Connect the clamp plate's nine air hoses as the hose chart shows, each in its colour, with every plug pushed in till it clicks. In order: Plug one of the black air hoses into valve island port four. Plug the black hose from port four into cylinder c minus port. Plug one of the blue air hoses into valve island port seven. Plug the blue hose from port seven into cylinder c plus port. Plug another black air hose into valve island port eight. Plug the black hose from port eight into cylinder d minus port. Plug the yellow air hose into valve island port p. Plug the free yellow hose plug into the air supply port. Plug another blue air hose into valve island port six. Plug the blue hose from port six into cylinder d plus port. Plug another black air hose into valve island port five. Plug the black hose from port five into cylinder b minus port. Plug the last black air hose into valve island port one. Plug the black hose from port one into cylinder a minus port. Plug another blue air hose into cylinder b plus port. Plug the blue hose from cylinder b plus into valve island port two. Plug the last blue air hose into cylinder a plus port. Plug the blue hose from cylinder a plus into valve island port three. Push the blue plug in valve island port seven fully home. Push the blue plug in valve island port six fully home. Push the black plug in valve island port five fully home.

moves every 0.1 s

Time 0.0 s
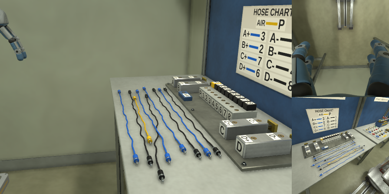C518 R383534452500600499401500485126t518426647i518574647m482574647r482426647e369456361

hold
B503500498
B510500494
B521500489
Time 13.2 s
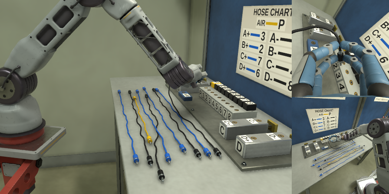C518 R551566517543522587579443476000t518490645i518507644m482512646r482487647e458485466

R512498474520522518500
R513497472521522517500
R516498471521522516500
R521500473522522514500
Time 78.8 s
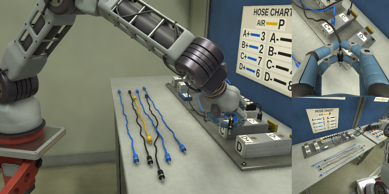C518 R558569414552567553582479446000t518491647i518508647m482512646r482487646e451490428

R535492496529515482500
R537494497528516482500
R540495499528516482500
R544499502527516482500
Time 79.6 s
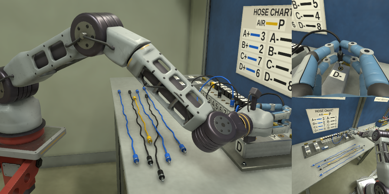C518 R592570418586503551551497414000t518491647i518507647m482512646r482487646e467515424

R510512506
R503504502
hold
hold
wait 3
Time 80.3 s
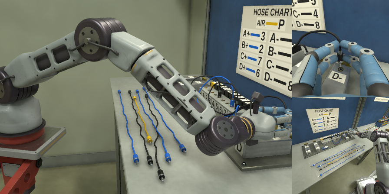C518 R594571419587502550550497414000t518491647i518507647m482512646r482487646e470518424

R499503499
R499506499
R499507499
R500506500
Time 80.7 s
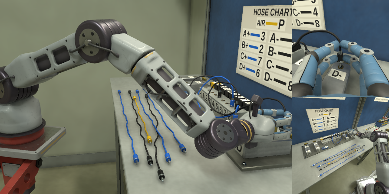C518 R593573419587502550550497414000t518491647i518507647m482512646r482487646e470519424

R501504500
R501504500
R500503500
R499504499t500513494
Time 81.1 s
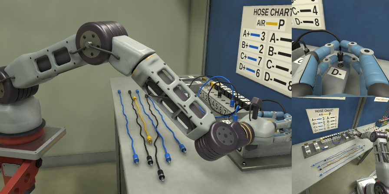C518 R593575419587502550550497414000t518491647i518507647m482512646r482487646e470520424

R499503499
R499504499
R499505500
R499507499
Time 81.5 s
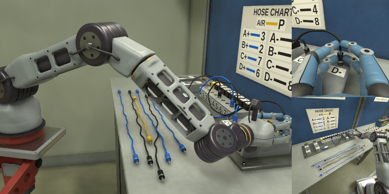C518 R593576419587502550550497414000t518491647i518507647m482512646r482487646e470521423

R499507500
Ri500482491m500486494r500513494
R500503500t500508497i500489495m500493497r500506498
hold
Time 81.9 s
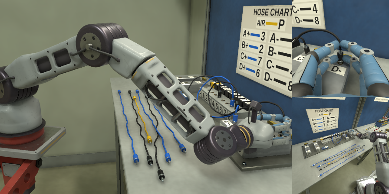C518 R593577419587502550550497414000t518491647i518507647m482512646r482487646e471521423

hold
R500503500
R500504500
R500506500
R500509500
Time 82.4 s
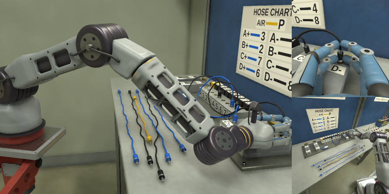C518 R593577419587502550550497414000t518491647i518508647m482512646r482487646e471522423

R500511500
R500512501m500493498
R500510501
hold
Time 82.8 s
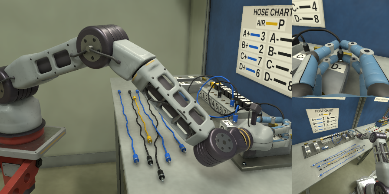C518 R593579419586503550550497414000t518491647i518507647m482512646r482487646e471522423

hold
R500504501t500507497r500506498
R500501501t500503498i500494497m500496499r500503499
R500500501t500496499i500503499m500502500r500499500
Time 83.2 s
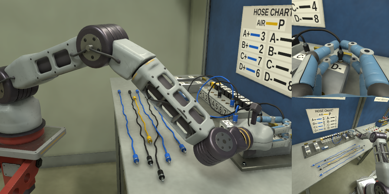C518 R593578419586503550550497414001t519491647i518507647m482512646r482487646e471522423

R498500499t500492499i500510499m500505500r500496500
R488496493t500491500i500511500m500506501r500495501
R475490485t500494500
R464480478i500504500
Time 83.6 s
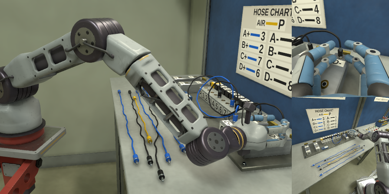C518 R586576415587503550550498413020t519482646i518518647m482518647r482482647e468518421

R457473476i500501500
R453466480497498503500
R451466489492495506500
R449472501486491511500
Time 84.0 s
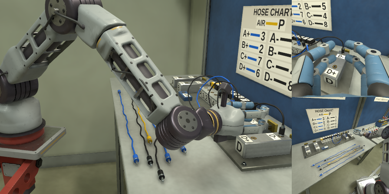C518 R566563408584511553553494416020t519482646i518518647m482518647r482482647e455501419

R448481511480488516500
R450488517475485517500
R454494518474484517500
R459499518473484517500
